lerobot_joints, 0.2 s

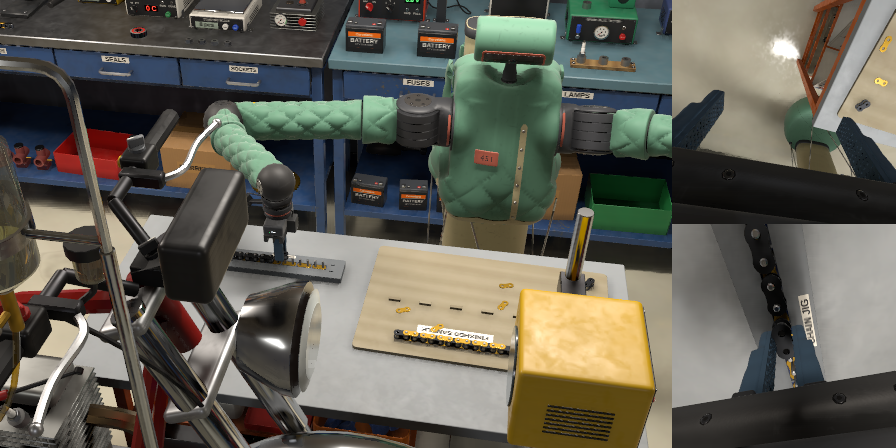R joints 91 86 -78 118 -84 102 -53, 584 -547 50, 0 0 -100, -100 7 0, 17. L joints 116 65 -83 106 110 -115 45, 647 425 279, 0 0 -100, 0 -100 0, 110. Torso joints 478. Base. Camera 2142 -201 1342, -79 -11 -60, -12 99 -1
{"right_j1.pos": 91.4, "right_j2.pos": 85.7, "right_j3.pos": -78.0, "right_j4.pos": 117.8, "right_j5.pos": -83.7, "right_j6.pos": 101.5, "right_j7.pos": -53.5, "right_grip.pos": 16, "left_j1.pos": 115.6, "left_j2.pos": 65.3, "left_j3.pos": -82.9, "left_j4.pos": 105.6, "left_j5.pos": 109.8, "left_j6.pos": -115.5, "left_j7.pos": 45.4, "left_grip.pos": 100, "t1.pos": 477.9, "forward.pos": 0.0, "left.pos": 0.0, "turn_left.pos": 0.0}

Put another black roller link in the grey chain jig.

{"right_j1.pos": 91.2, "right_j2.pos": 85.8, "right_j3.pos": -78.1, "right_j4.pos": 117.9, "right_j5.pos": -83.8, "right_j6.pos": 101.2, "right_j7.pos": -53.5, "right_grip.pos": 0, "left_j1.pos": 115.6, "left_j2.pos": 65.3, "left_j3.pos": -82.9, "left_j4.pos": 105.6, "left_j5.pos": 109.8, "left_j6.pos": -115.5, "left_j7.pos": 45.4, "left_grip.pos": 100, "t1.pos": 477.9, "forward.pos": 0.0, "left.pos": 0.0, "turn_left.pos": 0.0}
